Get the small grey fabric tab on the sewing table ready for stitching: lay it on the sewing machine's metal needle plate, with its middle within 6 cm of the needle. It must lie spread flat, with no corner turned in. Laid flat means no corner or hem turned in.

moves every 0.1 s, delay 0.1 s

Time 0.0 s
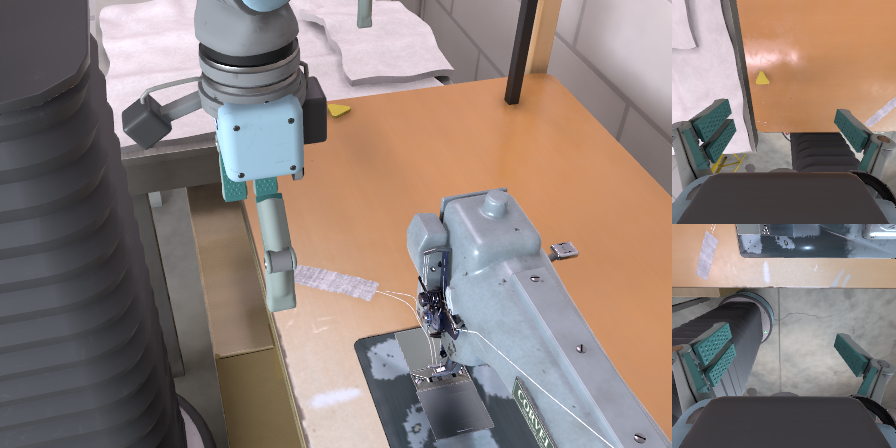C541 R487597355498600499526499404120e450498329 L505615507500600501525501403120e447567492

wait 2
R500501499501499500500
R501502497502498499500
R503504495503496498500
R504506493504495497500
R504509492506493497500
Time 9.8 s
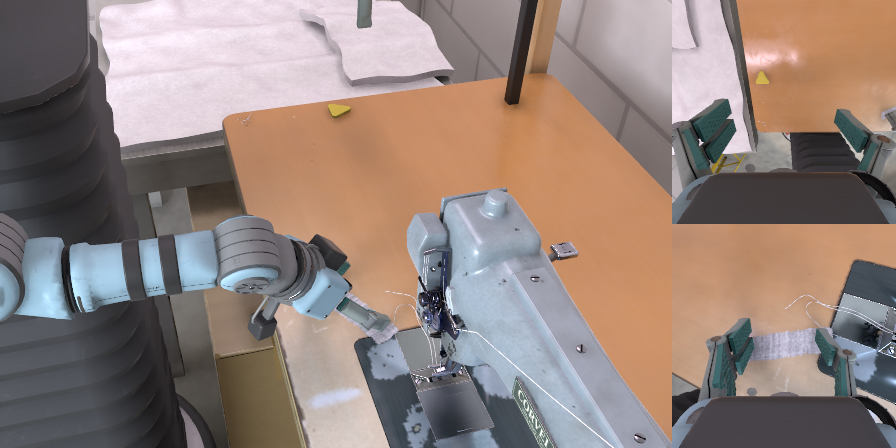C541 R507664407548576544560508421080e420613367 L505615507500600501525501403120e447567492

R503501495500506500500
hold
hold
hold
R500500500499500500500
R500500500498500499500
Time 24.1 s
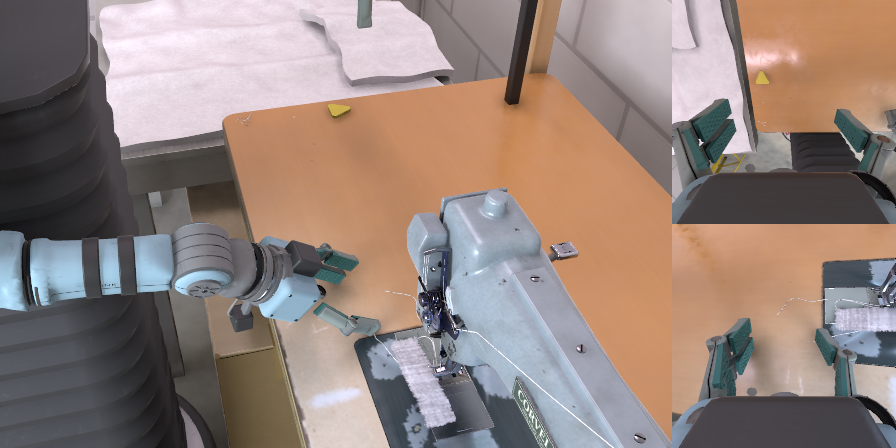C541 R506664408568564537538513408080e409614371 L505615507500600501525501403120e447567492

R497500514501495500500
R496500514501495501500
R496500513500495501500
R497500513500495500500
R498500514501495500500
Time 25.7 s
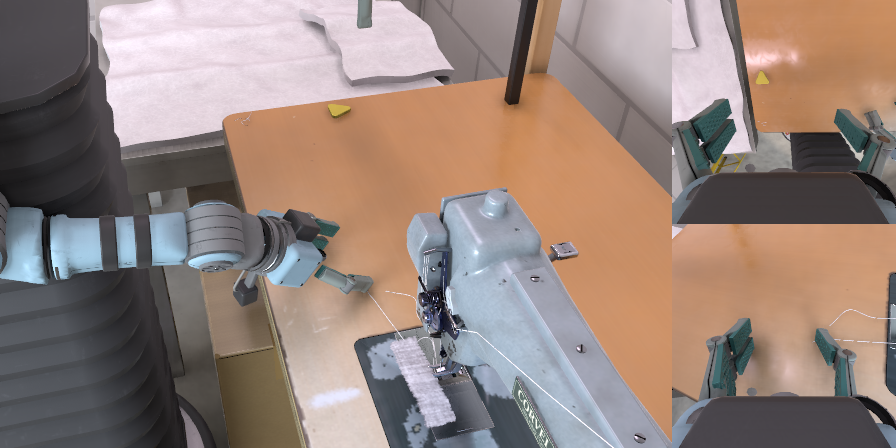C541 R503664424558564550556513418080e411613379 L505615507500600501525501403120e447567492

R499492500
R498489499501500500510
R497486498
R496486497
R498491498
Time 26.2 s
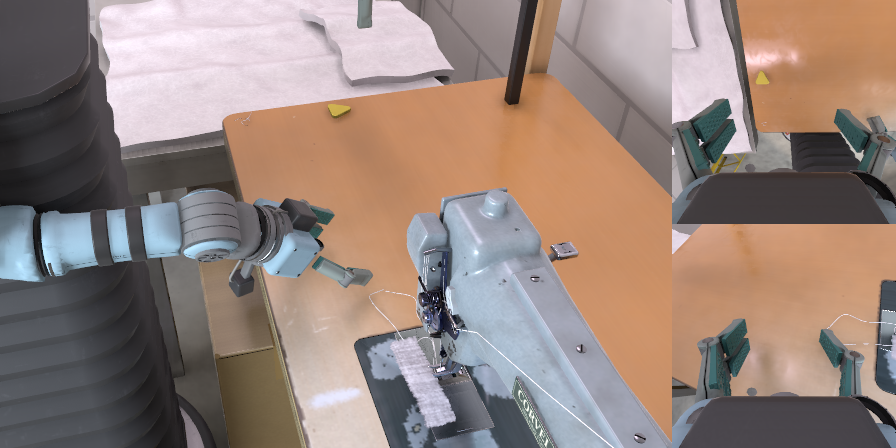C541 R502658424558564550555514418090e409614378 L505615507500600501525501403120e447567492

hold
hold
R500500500
hold
hold
R496489498500500500515
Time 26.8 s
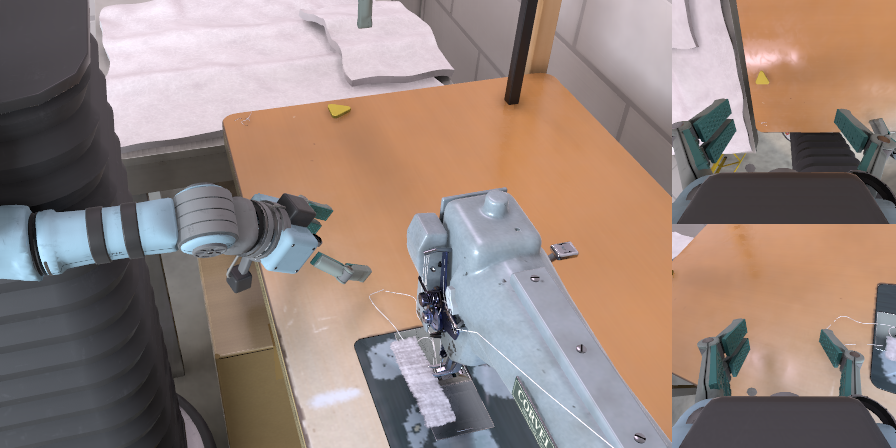C541 R502657423558564550555514418090e408614378 L505615507500600501525501403120e447567492

R492478496500500500530
R489467495
R487460494
R487459493
R488464494
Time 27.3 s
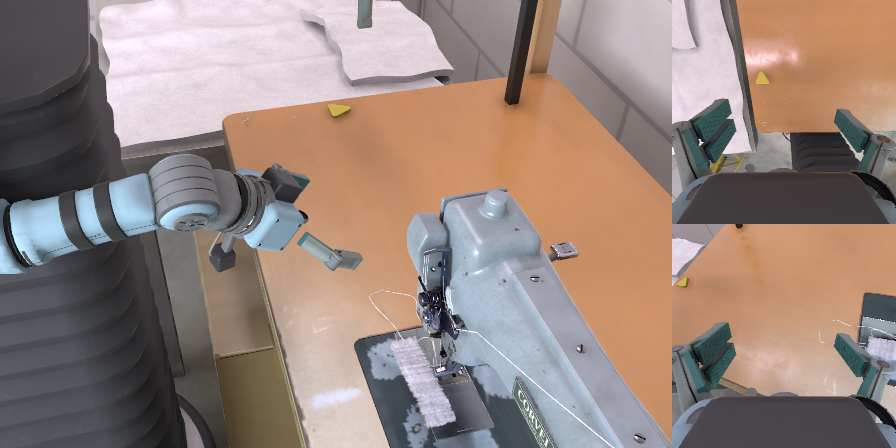C541 R497644421558564550555514418120e403613377 L505615507500600501525501403120e447567492

R491472496
R494479498
R497489499
hold
hold
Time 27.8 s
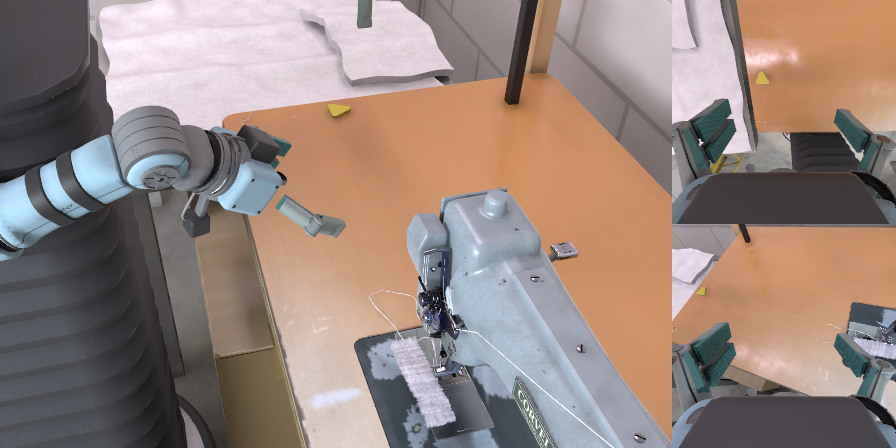C541 R493631419558564550555514418120e401613377 L505615507500600501525501403120e447567492

hold
R500499500
hold
hold
hold
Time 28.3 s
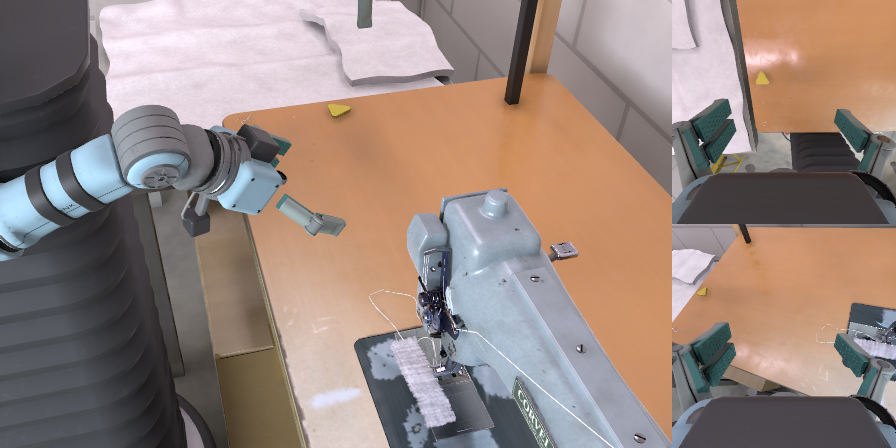C541 R493631419558564550555514418120e401613377 L505615507500600501525501403120e447567492

hold
hold
hold
hold
hold
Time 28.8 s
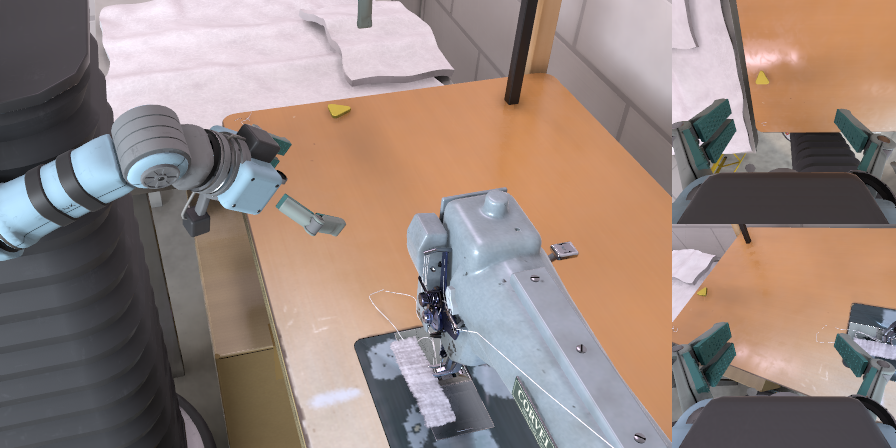C541 R493631419558564550555514418120e401613377 L505615507500600501525501403120e447567492

done
